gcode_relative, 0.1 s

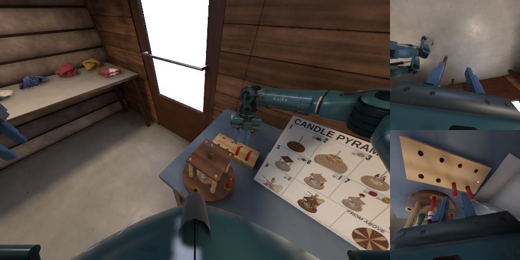R 505 -207 108, -26 3 -97, -12 -99 0, 30. L 327 469 285, 0 -1 -100, 89 45 0, 51. Base. Head 0 43. Camera 112 0 548, 73 0 -69, 0 -100 0

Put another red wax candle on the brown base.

T1 G91 G1 X-0.6 Y0.5 Z-2.2
